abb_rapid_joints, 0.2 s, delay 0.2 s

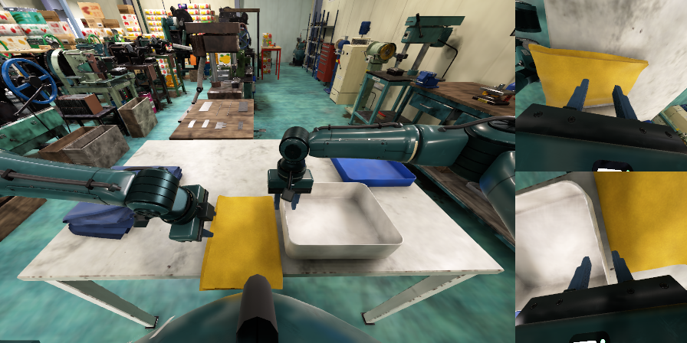R joints 95 28 -102 101 92 -80 72, 441 -83 102, 0 0 -100, 0 100 0, 38. L joints 102 49 -112 137 66 -65 2, 371 125 113, 34 -18 -93, 94 0 34, 44. Torso joints 367. Base. Head 0 40. Camera 114 0 505, 77 0 -64, 0 -100 0
T_ROB_R: MoveAbsJ [94.9,28.1,-101.9,101.1,92.3,-79.8,72.1], vmax, fine, tool0;
T_ROB_R: g_MoveTo 38.4;
T_ROB_L: MoveAbsJ [102.4,48.9,-111.9,136.7,65.5,-65.1,2.3], vmax, fine, tool0;
T_ROB_L: g_MoveTo 44.1;
Set_torso [367.5];
Set_base [0.0,0.0,0.0];
Set_head [-0.1,39.9];

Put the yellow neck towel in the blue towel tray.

T_ROB_R: MoveAbsJ [97.7,28.1,-101.7,101.3,95.0,-80.9,71.9], vmax, fine, tool0;
T_ROB_L: MoveAbsJ [102.8,49.0,-111.7,136.7,66.1,-65.3,2.1], vmax, fine, tool0;
Set_torso [364.8];
Set_base [0.1,0.0,0.0];
Set_head [0.1,39.9];
